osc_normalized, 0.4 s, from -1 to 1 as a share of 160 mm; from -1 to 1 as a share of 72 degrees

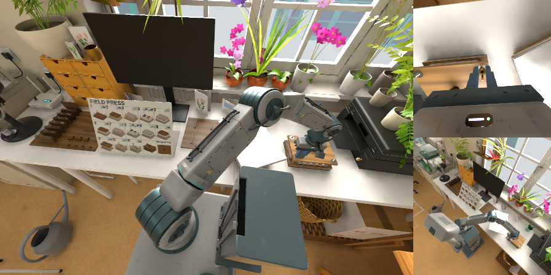R -441 -398 99, 0 0 -100, 100 5 0, 15. Base. Head -80 53. Camera -63 78 773, 10 -60 -79, -99 -17 0

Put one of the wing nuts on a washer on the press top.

[0.000, -0.002, -0.003, 0.000, 0.000, 0.000, 0.99, 0.000, 0.000, 0.000, 0.000, 0.000]
